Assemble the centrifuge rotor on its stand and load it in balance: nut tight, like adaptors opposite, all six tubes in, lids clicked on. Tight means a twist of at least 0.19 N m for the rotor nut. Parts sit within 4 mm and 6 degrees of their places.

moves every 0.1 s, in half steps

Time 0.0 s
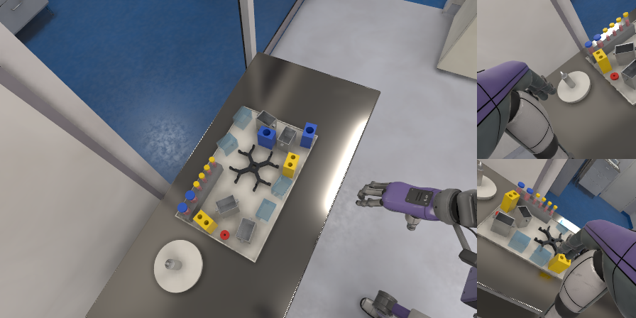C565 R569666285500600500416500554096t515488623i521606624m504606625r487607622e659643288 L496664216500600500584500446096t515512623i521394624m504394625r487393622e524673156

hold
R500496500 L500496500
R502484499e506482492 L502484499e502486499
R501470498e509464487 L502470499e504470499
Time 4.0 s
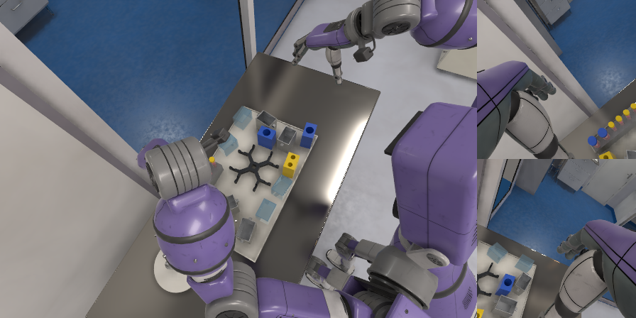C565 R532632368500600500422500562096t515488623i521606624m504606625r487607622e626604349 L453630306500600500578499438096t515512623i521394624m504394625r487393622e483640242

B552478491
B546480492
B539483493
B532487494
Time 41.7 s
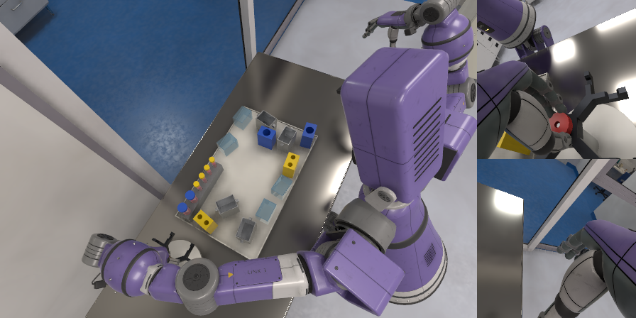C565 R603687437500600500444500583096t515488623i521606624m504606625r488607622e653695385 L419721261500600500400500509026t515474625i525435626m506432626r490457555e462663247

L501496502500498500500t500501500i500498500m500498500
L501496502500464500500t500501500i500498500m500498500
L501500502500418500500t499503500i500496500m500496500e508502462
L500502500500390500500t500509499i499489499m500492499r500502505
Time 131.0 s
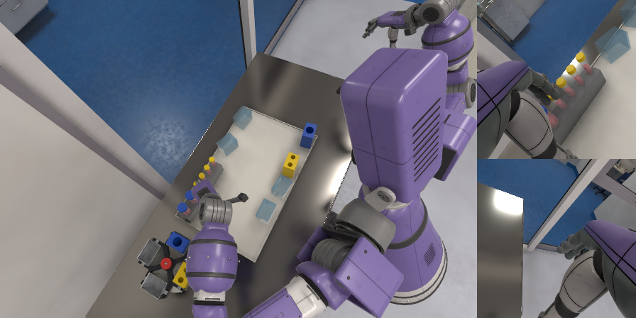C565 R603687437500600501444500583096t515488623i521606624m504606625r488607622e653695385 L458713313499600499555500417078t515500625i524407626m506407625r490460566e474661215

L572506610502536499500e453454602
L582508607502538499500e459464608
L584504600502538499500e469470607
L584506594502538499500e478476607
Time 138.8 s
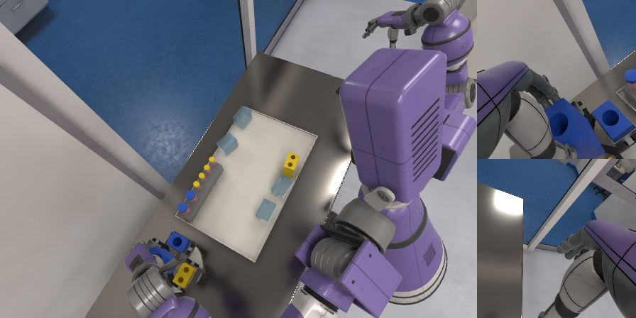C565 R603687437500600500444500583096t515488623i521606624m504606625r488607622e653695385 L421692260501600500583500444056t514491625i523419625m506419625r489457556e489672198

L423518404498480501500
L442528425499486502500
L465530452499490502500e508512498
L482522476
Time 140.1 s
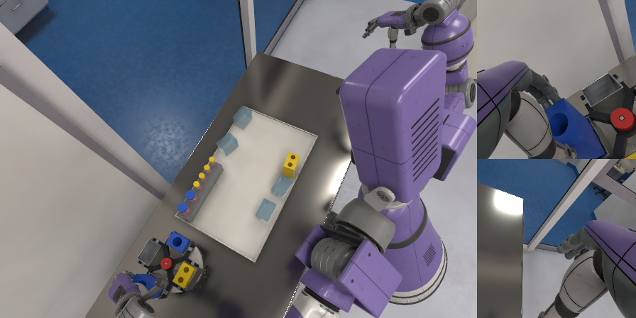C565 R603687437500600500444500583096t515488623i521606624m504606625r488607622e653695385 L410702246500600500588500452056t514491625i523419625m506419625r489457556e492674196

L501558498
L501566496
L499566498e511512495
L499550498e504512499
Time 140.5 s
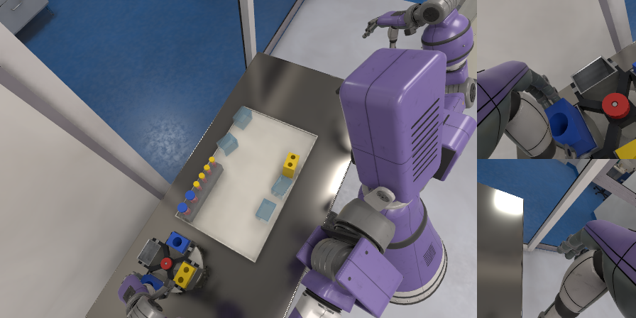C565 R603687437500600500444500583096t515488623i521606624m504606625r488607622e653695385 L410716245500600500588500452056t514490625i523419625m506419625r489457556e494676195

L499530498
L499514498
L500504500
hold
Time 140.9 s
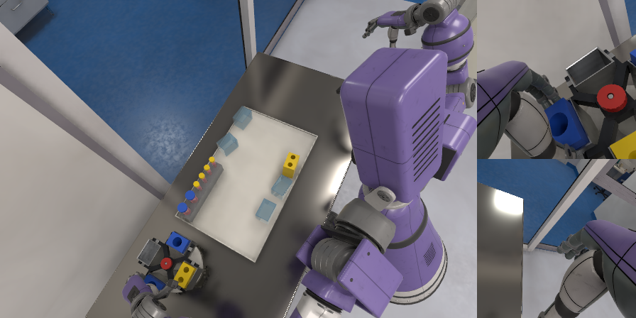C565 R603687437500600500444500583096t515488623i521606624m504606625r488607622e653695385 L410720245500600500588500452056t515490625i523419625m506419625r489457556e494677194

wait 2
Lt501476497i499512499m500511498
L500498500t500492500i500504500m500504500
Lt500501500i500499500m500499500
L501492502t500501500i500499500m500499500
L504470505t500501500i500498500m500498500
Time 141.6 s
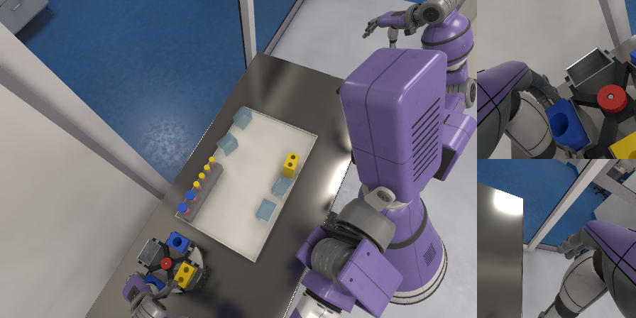C565 R603687437500600500444500583096t515488623i521606624m504606625r488607622e653695385 L410719245500600500588500452060t515493625i524417626m506417625r489457556e494677195

L506450513t500502500i500498500m500498500
L512452534t500504500i500495500m500495500r500501502
L520468559t500505500i500493500m500493500r500501505
L533486588500498500500r501503506
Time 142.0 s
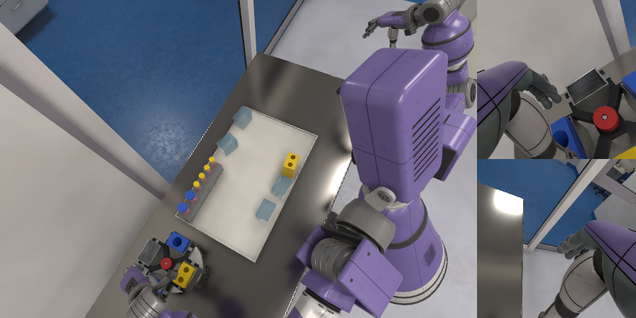C565 R603687437500600500444500583096t515488623i521606624m504606625r488607622e653695385 L413710252500600500588500452069t515496625i524412626m506412625r489458558e492675196

L543498608t500501500r501502506
L551506614r500501505
L555508615500498500500r500500504
L559510616
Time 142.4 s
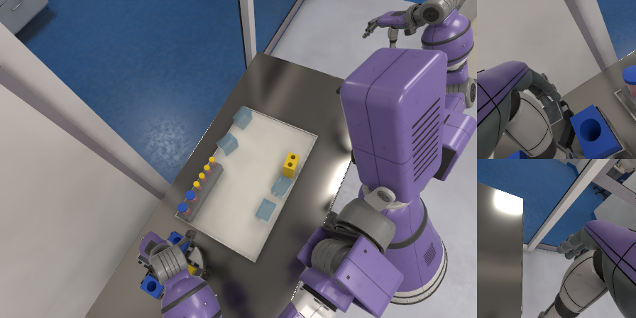C565 R603687437500600500444500583096t515488623i521606624m504606625r488607622e653695385 L423711276499600499589500454073t514498625i524410626m506410625r490460565e485669201

L560512610
L567510607501498498500e450464557
L574504601e451460567
L579502598500498500500e453460574
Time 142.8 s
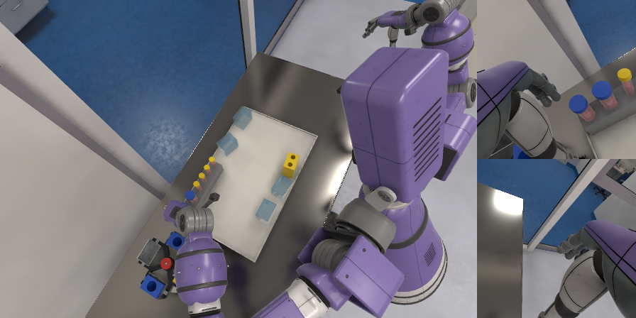C565 R603687437500600501444500583096t515488623i521606624m504606625r488607622e653695385 L438712299500600500589500455073t514497625i524410626m506410625r490460566e475662214

L585508596500498500500e454462585
L585508589e460462591
L587510583502498499500e465466600
L597510580e470470611
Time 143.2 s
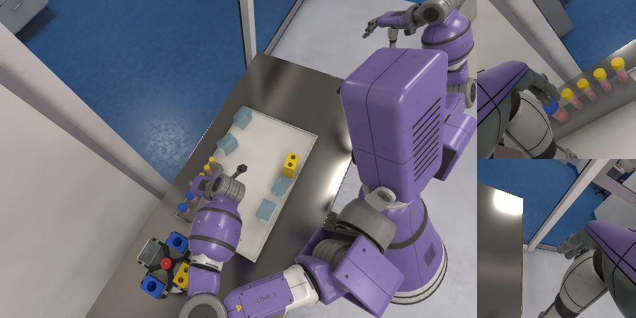C565 R603687437500600501444500583096t515488623i521606624m504606625r488607622e653695385 L457714319500600499590500456073t514497625i524410626m506410625r490460566e466654234

L599510575499498498500e478472617
L603510567499498498500e486476623
L606508562502498499500e497484624
L608508555e508488625
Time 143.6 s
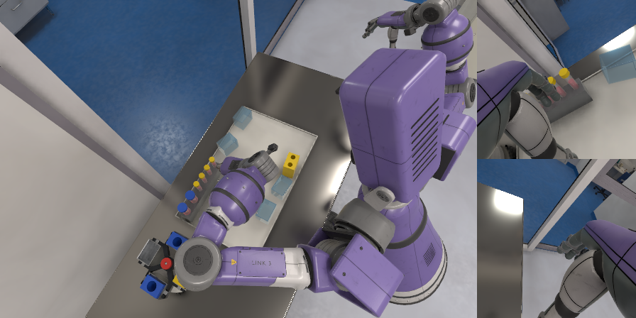C565 R603688437500600500444500583096t515488623i521606624m504606625r488607622e653695385 L479716334500600500590500457073t514497625i524410626m506410625r490460566e463649260

L611510550500498500500e520488632
L614508546e531494631
L616508541499498498500e544502629
L622512537e557508629
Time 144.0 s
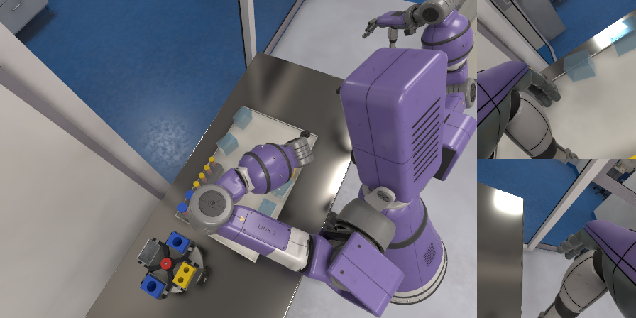C565 R603688437500600500444500583096t515488623i521606624m504606625r488607622e653695385 L504718343500600500591500459073t514497625i524410626m506410625r490460566e470648289

L614514533e563506615
L587522526e555516588
L557528516
L528520508
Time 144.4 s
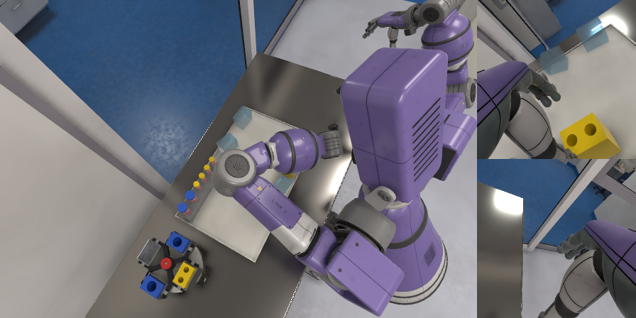C565 R603688437500600500444500583096t515488623i521606624m504606625r488607622e653695385 L523723349500600500591500459073t514497625i524410626m506410625r490460566e482651309

L509508502
hold
hold
hold
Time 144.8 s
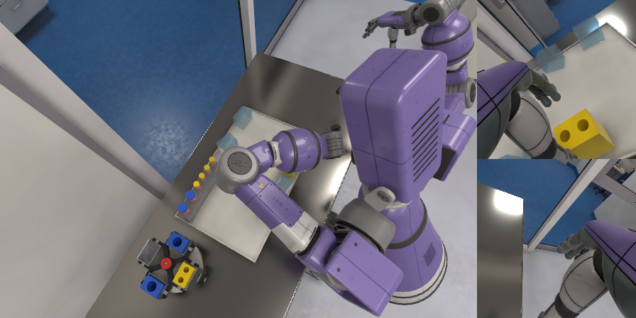C565 R603687437500600500444500583096t515488623i521606624m504606625r488607622e653695385 L524724349500600500591500459073t514497625i524410626m506410625r490460566e483652310

hold
L501510502t501496500i500504500m500505500
L501520502500498500500
L502526501i500504500m500505500
L502526501t500496500i500504500m500503500
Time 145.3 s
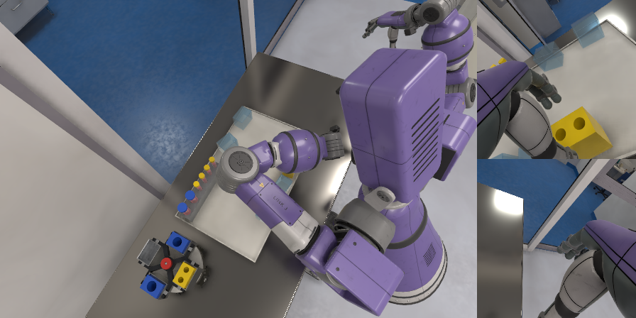C565 R603687437500600500444500583096t515488623i521606624m504606625r488607622e653695385 L524727349500600500592500460065t515494625i524413626m506414625r490460566e483654311

L502532501
L502536501t499500500i500499500
L502524499t500494500i500503500m500504500r500500499
L500508500t500499500i500501500m500501500r500500501
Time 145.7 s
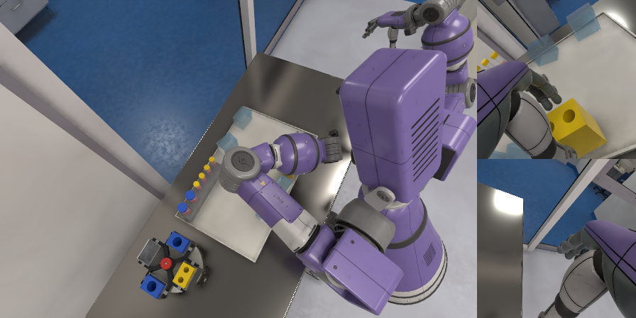C565 R603687437500600500444500583096t515488623i521606624m504606625r488607622e653695385 L525733350500600499592500460061t515492625i524415626m506416625r490460566e484659313

Lt500495500i500503500m500503500r500499500
Lt500501500i500499500m500499500r500500501
Lt500499500i500502500m500503500
Lt500496500i500505500m500505500
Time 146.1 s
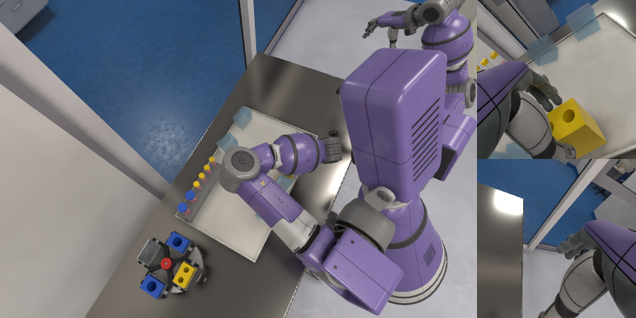C565 R603687437500600500444500583096t515488623i521606624m504606625r488607622e653695385 L525734350500600500591500460054t515488625i524418626m506420625r490460566e484659313

hold
Lt500496500i500505500m500505500
Lt500496500i500506500m500505500
Lt500496500m500505500
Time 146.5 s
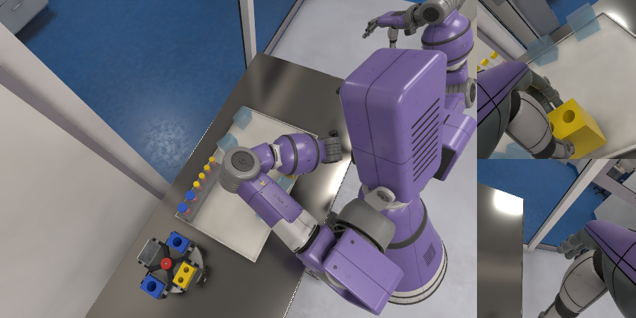C565 R603687437500600500444500583096t515488623i521606624m504606625r488607622e653695385 L525734350500600500591500460042t515483625i524426626m506426625r490460567e484659313

Lt500495500i500506500m500500499
Lt500500499i500506500m500498500
Lt500494499i500503499m500504499r500500499
Lt501482496i499508498m500510498r500500497
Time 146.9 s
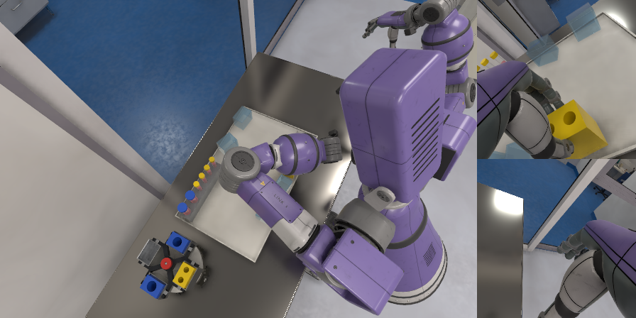C565 R603687437500600500444500583096t515488623i521606624m504606625r488607622e653695385 L525734350500600500591500460039t515482624i524428626m506428625r490460566e484659313

Lt503471493i498512497m500514496
Lt503471492i498514497m499513496r500500497
Lt503471492i498515496m499514496r500500497
Lr500500497
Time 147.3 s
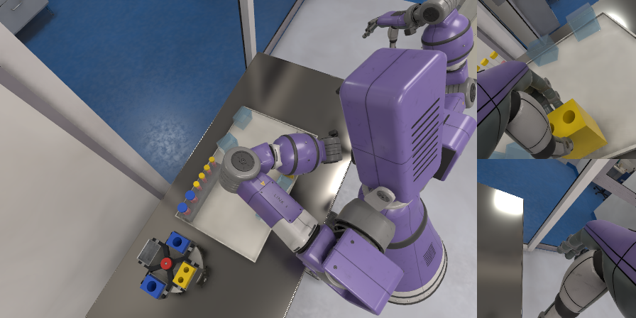C565 R603687437500600500444500583096t515488623i521606624m504606625r488607622e653695385 L525734350500600500591500460036t515480624i523428625m506428625r490460562e484659313

Lr500500497
Li499515496r500500497
hold
L500494500r500499498
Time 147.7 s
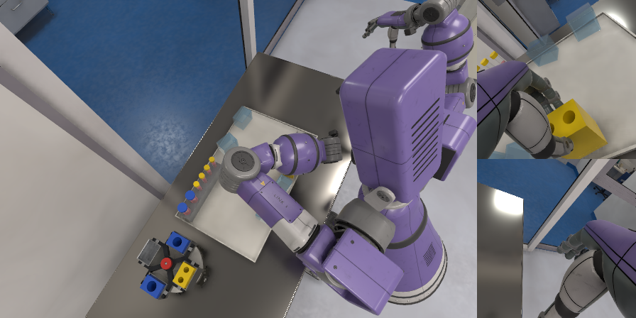C565 R603687437500600500444500583096t515488623i521606624m504606625r488607622e653695385 L525734350500600500591500460036t515480624i524429625m506429625r490460558e484659313

L498468501e498474492
L492438500e492452479
L478410496m500514495r500499498
L460400491
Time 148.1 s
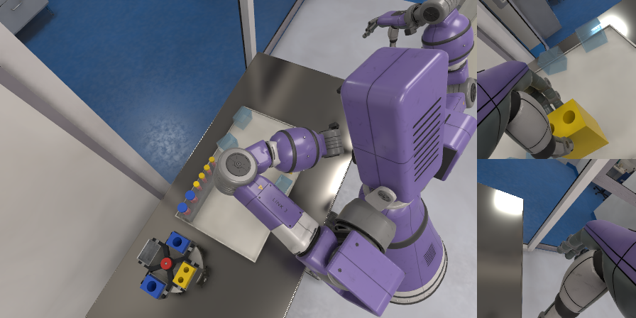C565 R603687437500600500444500583096t515488623i521606624m504606625r488607622e653695385 L521719349500600500591500460036t515480624i524429625m506429625r490458556e482650308

L430414481500502500500
L404440472r500499500
L387462465e440488376
L379474459e453498370
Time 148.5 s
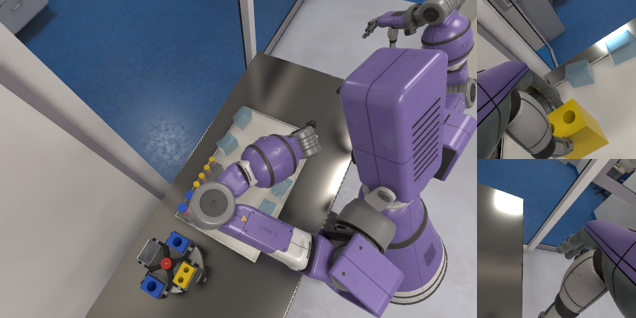C565 R603688437500600500444500583096t515488623i521606624m504606625r488607622e653695385 L500707343501600500591499459036t515480624i524429625m506429625r490457556e470644286

L376476454501502502500e463504361
L379474452e474512362
L380476448500502500500e488516368
L380478446
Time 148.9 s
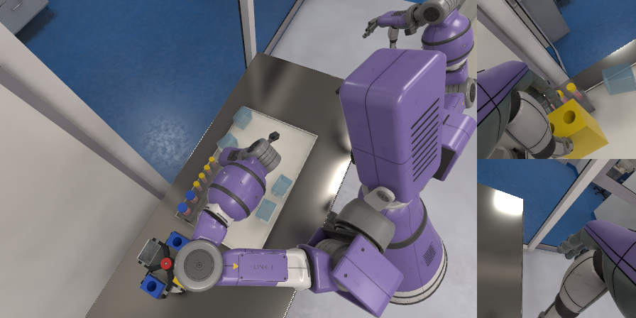C565 R603687437500600500444499583096t515488623i521606624m504606625r488607622e653695385 L474702332501600500590499457036t515480624i524429625m506429625r490457556e464646257

L384478441500502500500
L391478436
L394476431501502502500e520526406
L397476426499502502500e524522418
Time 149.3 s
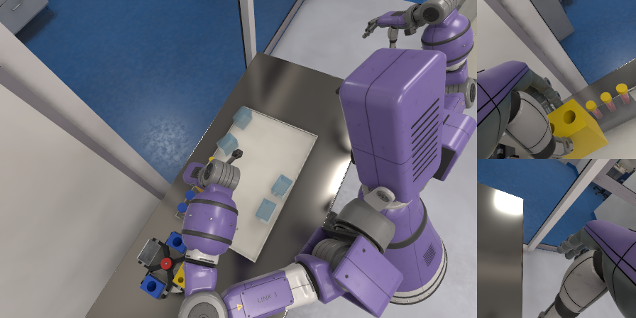C565 R603688437500600500444500583096t515488623i521606624m504606625r488607622e653695385 L450698319501600500590499456036t515480624i524429625m506429625r490457556e467652234

L399474421e527520423
L403474418500502500500
L403478414500502500500
L404480410501502502500
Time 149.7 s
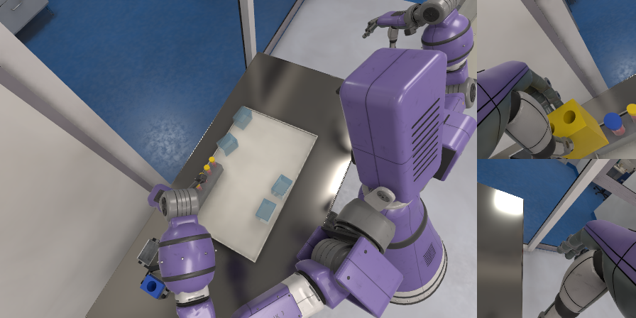C565 R603688437500600500444500583096t515488623i521606624m504606625r488607622e653695385 L429693300501600500589499455036t515480624i524429625m506429625r490457556e472657219

L407488405
L410498401498502501500
L416508400498502501500
L423518402
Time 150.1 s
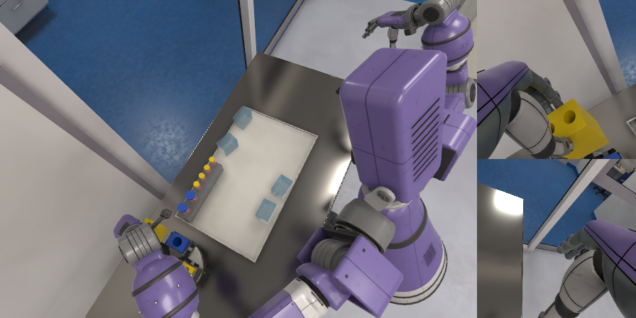C565 R603687437500600500444500583096t515488623i521606624m504606625r488607622e653695385 L412693282501600500589499453036t515480624i524429625m506429625r490457556e476662212

L443528421501502502500
L464530448
L482518476
L496506493
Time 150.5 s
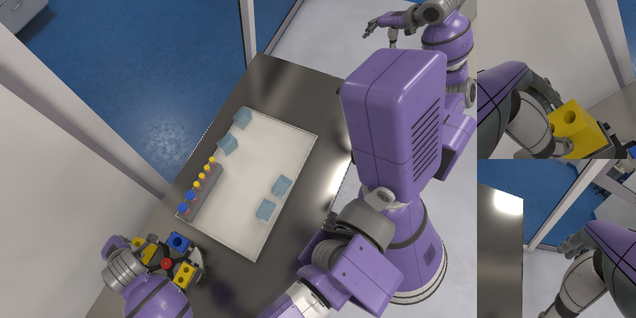C565 R603687437500600500444500583096t515488623i521606624m504606625r488607622e653695385 L403698270500600500588500453036t515480624i524429625m506429625r490457556e478665209

hold
hold
L499504502498500501500
L499510504496500501500
